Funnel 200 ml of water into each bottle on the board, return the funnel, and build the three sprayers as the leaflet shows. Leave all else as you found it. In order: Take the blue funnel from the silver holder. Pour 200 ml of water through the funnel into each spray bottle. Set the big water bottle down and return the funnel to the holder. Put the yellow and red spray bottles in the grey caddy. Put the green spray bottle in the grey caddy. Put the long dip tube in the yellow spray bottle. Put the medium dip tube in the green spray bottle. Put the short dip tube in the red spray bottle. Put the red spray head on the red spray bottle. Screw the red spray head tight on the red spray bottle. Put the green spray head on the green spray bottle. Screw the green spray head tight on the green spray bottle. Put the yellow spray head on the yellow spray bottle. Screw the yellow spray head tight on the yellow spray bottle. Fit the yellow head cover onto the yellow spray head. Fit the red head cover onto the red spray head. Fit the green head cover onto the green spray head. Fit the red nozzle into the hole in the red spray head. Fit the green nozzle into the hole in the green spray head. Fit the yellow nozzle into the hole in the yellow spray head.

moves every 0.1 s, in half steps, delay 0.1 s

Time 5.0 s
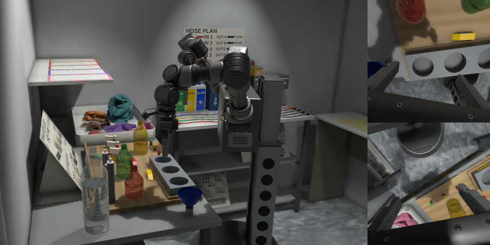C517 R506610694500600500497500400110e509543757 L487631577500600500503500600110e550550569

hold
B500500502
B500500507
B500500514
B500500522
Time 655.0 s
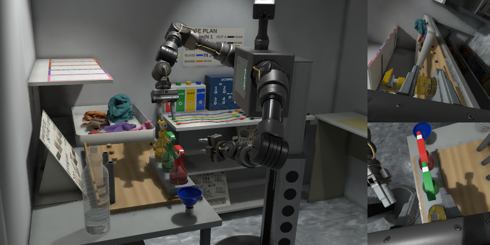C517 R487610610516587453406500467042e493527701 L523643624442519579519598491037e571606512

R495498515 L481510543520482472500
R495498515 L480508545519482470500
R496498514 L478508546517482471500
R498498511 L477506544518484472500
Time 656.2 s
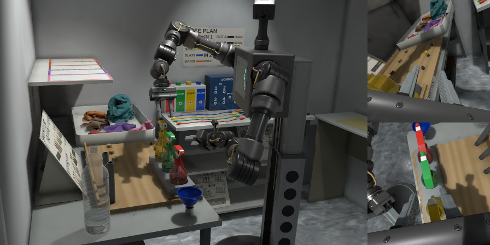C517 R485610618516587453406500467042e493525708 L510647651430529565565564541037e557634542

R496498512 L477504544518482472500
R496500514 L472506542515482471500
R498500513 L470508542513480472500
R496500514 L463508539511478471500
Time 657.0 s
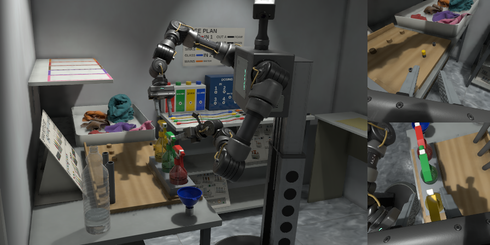C517 R483609624517586452406500467042e492525714 L497650667428546553568526569037e547642568

R497502510 L449512529503474471500
R497504510 L451512530503476471500
R497506510 L451512528501476472500
R500508511 L454516527502478476500
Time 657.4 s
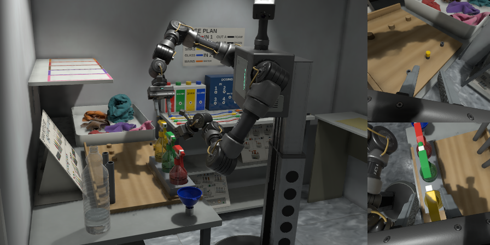C517 R482610626516586452406500467042e492525715 L486653673431559541558511581037e543643582

R499508509 L456518526502482480500
R497508510 L461520522501486485500
R496506508 L468520518500490487500
R496506508 L475518513502494493500
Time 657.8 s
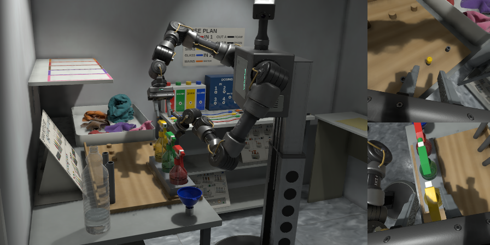C517 R482612628516586453406500467042e491526717 L477657678435569533548503588037e547645598

R498504505 L482518510501496497500
R499502504 L487512507
L492508503500500500500
L496504499
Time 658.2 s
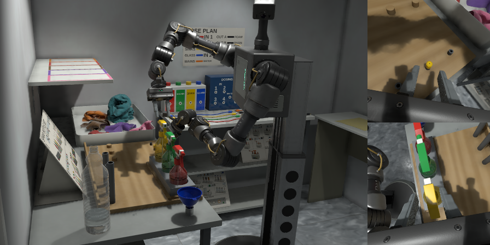C517 R481613629516586452406500467042e491527718 L473660681437571531545501590037e548646604

R500500500
hold
hold
hold
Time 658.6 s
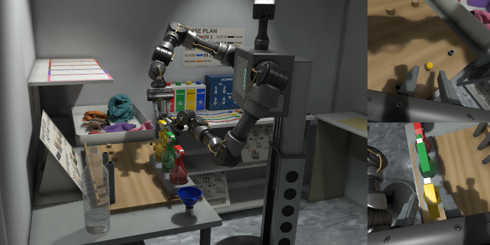C517 R481613629516586452406500467042e491527718 L472661681437571531545500589037e549646605

hold
hold
hold
hold
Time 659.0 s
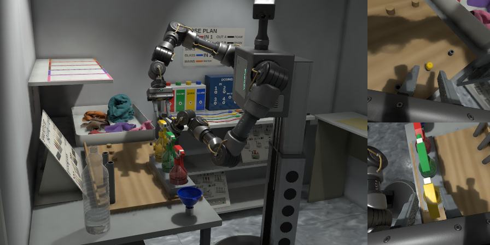C517 R481613629516586453406500467042e491527718 L472661681437571531545500589037e549646605

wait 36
R500502500 L499502503
R500504500500500500503 L497504503500500500503
R500508500 L493508505
R499512498500500500497 L489510506500500500494
R499516498 L488512508
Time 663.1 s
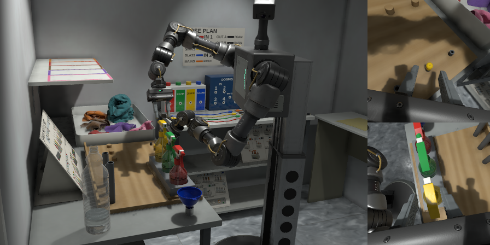C517 R481613629516586452406500467045e491527718 L472662681437571531545500589040e550646605

R500520500500500500492 L484514510500500500493
R500520500 L484516508
R499518498 L484516510e498498507
R497516499 L486514509501500502500e492498501
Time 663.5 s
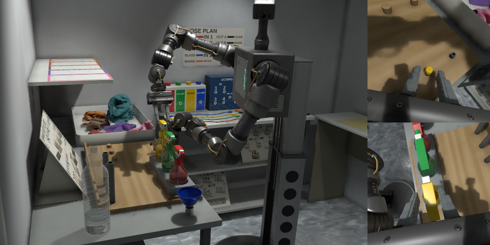C517 R481617629517586453406500467037e490530717 L469665683437571531545501589032e550646609

R500514500 L486512507e489496500
R500510500 L491510503e490496497
R502506499500498500503 L495504504502500499503e492496496
hold
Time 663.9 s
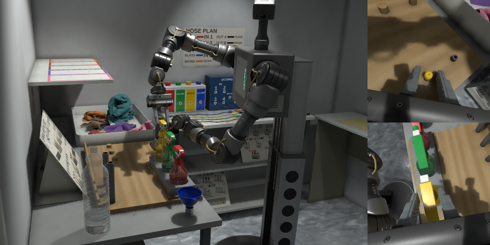C517 R481620629516586452406500467037e489532717 L466667684437571531545501589032e548645609

R502502499502500499497
L500500500500500500496
hold
hold
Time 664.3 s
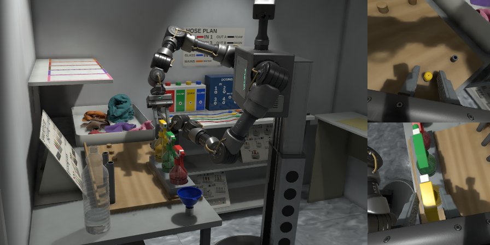C517 R481621629517587453406500467037e489532716 L466667685437571532545500590032e548645608

hold
hold
R500500500500500500464 L500498500500500500470
hold
hold
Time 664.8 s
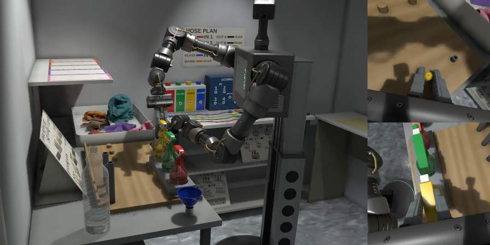C517 R481621629517587453406500467021e489532716 L466667685437571531545500590014e548645608

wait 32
L502498499
L502494499
L500490500
L500486500
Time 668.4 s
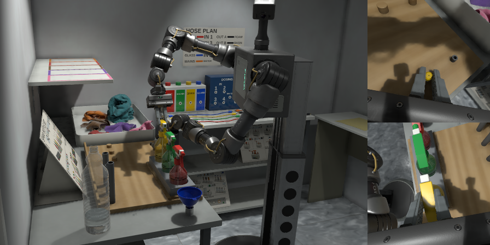C517 R481621629517587453406500467021e489532716 L466667685437571532545500589014e547645608

L500484500
L502480499
L506478498501502502500
L514478497504504505500
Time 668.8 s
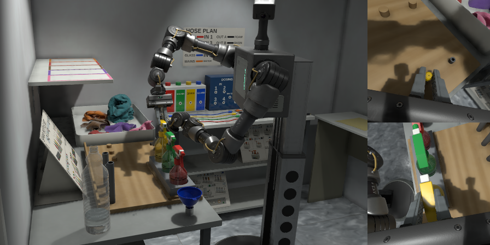C517 R481621629517587453406500467021e489532716 L466664685437571532545500589014e547644608

L523480494505506509500
L536478489507510513500
L549478483509514514500
L562478482513518519500
